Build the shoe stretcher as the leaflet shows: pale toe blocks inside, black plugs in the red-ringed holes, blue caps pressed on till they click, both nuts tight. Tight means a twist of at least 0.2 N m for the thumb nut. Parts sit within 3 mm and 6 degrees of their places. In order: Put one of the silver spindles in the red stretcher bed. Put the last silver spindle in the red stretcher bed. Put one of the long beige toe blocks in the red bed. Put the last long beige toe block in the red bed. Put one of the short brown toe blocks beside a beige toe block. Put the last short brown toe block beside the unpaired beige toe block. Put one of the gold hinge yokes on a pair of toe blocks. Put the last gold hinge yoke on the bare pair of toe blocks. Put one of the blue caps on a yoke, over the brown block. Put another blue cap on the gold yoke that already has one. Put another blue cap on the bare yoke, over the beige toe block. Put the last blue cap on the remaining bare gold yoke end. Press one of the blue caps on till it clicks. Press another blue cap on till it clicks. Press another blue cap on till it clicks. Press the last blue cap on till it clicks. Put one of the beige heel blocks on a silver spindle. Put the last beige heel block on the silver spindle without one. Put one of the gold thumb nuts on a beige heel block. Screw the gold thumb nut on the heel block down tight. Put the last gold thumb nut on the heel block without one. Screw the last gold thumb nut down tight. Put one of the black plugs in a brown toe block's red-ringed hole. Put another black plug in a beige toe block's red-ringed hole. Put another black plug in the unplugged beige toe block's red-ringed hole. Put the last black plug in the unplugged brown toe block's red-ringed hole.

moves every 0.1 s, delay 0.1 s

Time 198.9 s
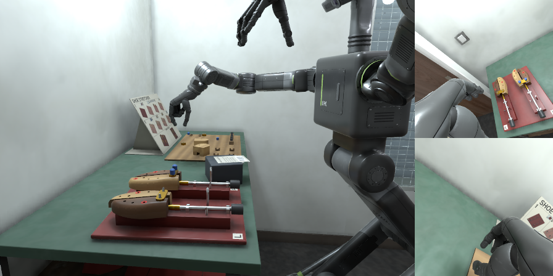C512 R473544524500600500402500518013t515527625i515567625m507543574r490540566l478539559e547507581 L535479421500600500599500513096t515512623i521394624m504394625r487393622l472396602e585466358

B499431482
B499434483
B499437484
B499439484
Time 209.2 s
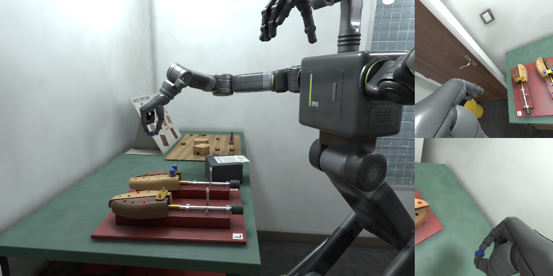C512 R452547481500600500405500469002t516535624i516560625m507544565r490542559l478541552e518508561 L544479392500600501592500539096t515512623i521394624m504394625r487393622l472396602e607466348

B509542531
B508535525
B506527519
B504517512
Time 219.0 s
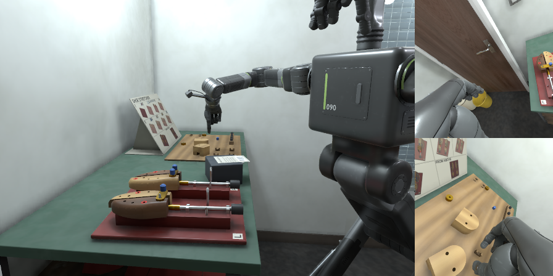C512 R503560564499600500506500600014t515527625i515567626m506544574r490540566l479539560e567499580 L556479366500600500588500548096t515512623i521394624m504394625r487393622l472396602e625466325

R511501559500517500500
R512501558500517500500
R511501557501517500500
R511500558501517500500
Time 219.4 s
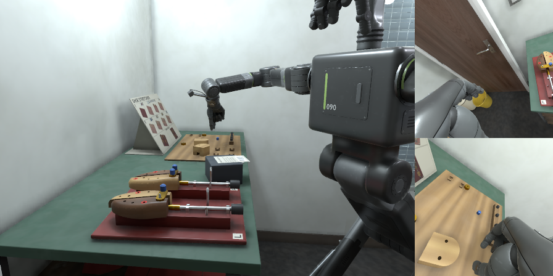C512 R507560588499600499530501596014t515527625i515567626m506544574r490540566l479539560e575498582 L556479366500600500588500548096t515512623i521394624m504394625r487393622l472396602e625466325

R511501558501517500500
R511502558500517499500
R511505557500517500500
R510513553501516500500
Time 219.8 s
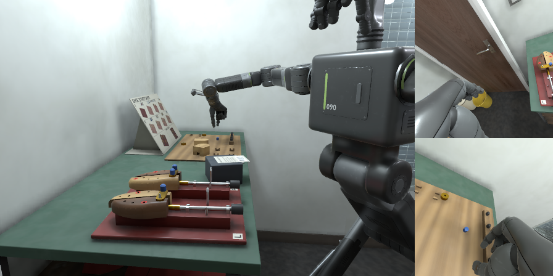C512 R512561612500600499551501586014t515527625i515567626m506544574r490540566l479539560e576498582 L556479366500600500588500548096t515512623i521394624m504394625r487393622l472396602e625466325

R509522547501514500500
R505526531501510500500
R502525515501505500500
R499516504
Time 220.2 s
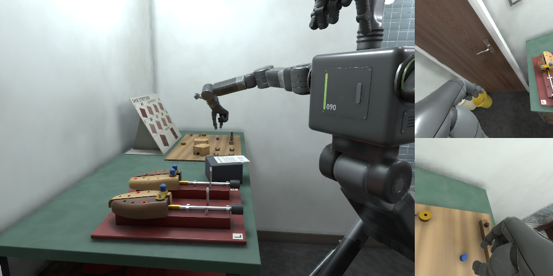C512 R515569631500600499567501574014t515527625i515567626m506544574r490540566l479539560e568499580 L556479366500600500588500548096t515512623i521394624m504394625r487393622l472396602e625466325

hold
hold
R500499498
hold
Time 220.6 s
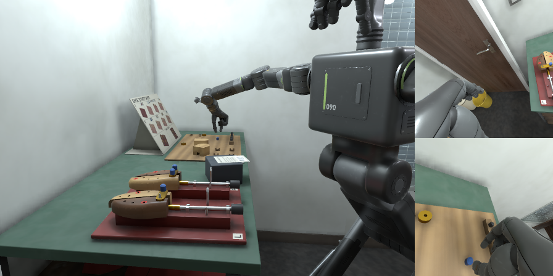C512 R515573632500600499568501574014t515527625i515567626m506544574r490540566l479539560e565500580 L556479366500600500588500548096t515512623i521394624m504394625r487393622l472396602e625466324

R499503497
R497510495
R497516494501500499500
R498519496
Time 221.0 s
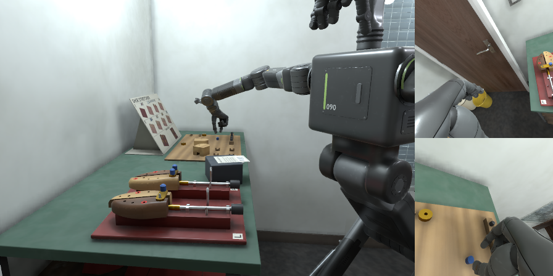C512 R515575631500600499568501574014t515527625i515567626m506544574r490540566l479539560e565500579 L556479366500600500588500548096t515512623i521394624m504394625r487393622l472396602e625466325

R499518498
R499514499
R499508499
R500503499
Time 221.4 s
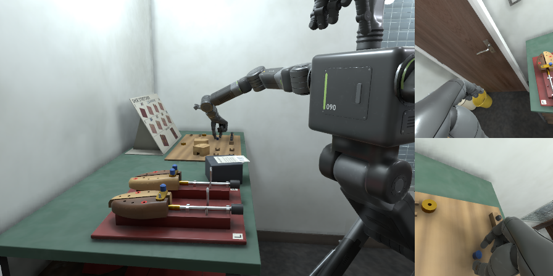C512 R514583631500600500568500574014t515527625i515567626m506544574r490540566l479539560e561501578 L556479366500600500588500548096t515512623i521394624m504394625r487393622l472396602e625466325

hold
hold
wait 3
R499498497
hold
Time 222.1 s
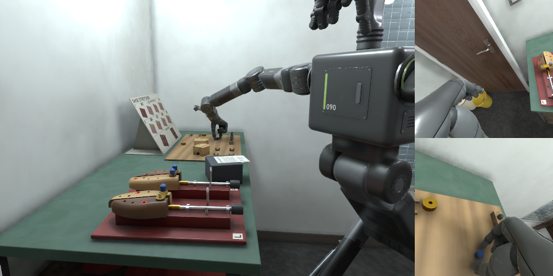C512 R515584631500600500568499574014t515527625i515567626m506544574r490540566l479539560e560502578 L556479366500600500588500548096t515512623i521394624m504394625r487393622l472396602e625466325

hold
hold
Rt500507500i501494500
hold
Rt500507500i501494500
